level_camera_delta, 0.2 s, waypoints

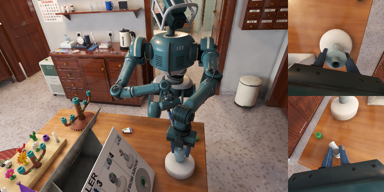R 122 659 724, 18 73 -65, -97 0 -26, 20. L 111 624 494, 0 100 0, 92 0 -40, 51. Base. Camera 723, -4 55 83, 100 7 0

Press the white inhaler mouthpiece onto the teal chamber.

R500500499500500500480 L498505500500502500490 B500500500
